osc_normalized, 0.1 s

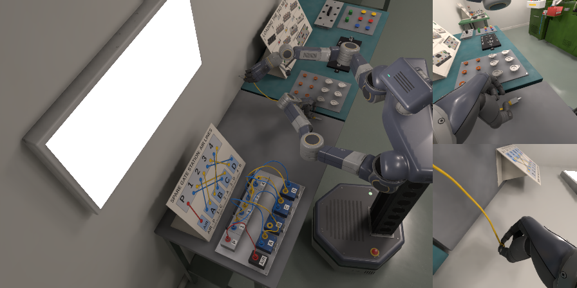R 668 -386 159, 78 -27 -57, 34 94 2, 0, tips 15 35 124, 16 57 125, 7 44 65, -10 42 58, -22 41 53. L 324 -272 37, -45 14 -88, 30 95 0, 8, tips 17 -31 106, 18 -64 108, 6 -44 74, -10 -40 66, -22 -39 60. Base. Camera 470 970 1633, 17 -53 -83, -98 -14 -11

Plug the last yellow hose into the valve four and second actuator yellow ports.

[0.000, 0.000, 0.000, 0.000, 0.000, 0.000, 1.00, 0.000, 0.000, 0.000, 0.000, 0.000, 0.000, 0.000, 0.000, 0.000, 0.000, 0.000, 0.000, 0.000, 0.000, 0.000, 0.000, 0.000, 0.000, 0.000, 0.000, 0.000, 0.84, 0.000, 0.000, 0.000, 0.000, 0.000, 0.000, 0.000, 0.000, 0.000, 0.000, 0.000, 0.000, 0.000, 0.000, 0.000, 0.000, 0.000, 0.000]
